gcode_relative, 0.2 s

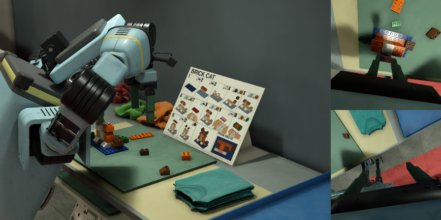R 316 -294 1139, 0 0 -100, 0 -100 0, 110. L 345 289 928, 0 0 -100, 18 -98 0, 31. Base. Camera -164 -1648 1613, 36 88 -31, 92 -38 -1

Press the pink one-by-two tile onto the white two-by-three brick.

T2 G91 G1 X-0.3 Y0.0 Z-0.9 A0.0 B0.0 C0.0 S0.0
